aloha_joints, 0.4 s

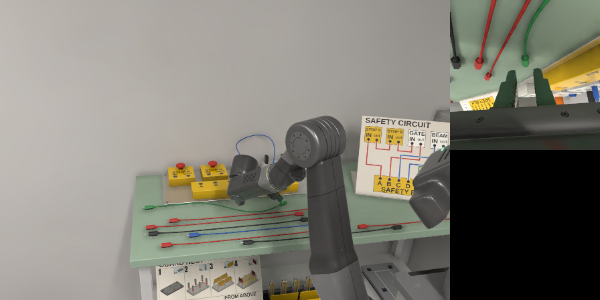R joints -25 29 96 -52 64 -66, 572 18 891, 33 -63 -70, 88 47 0, 23. Torso joints 275. Base. Camera -498 411 1575, 89 -17 -41, -18 -98 2
[-0.431, 0.511, 1.672, -0.909, 1.115, -1.146, 0.21, 0.275, 0.000, 0.000, 0.000]

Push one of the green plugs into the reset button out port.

[-0.359, 0.577, 1.666, -0.942, 1.061, -1.113, 0.21, 0.275, 0.000, 0.000, 0.001]
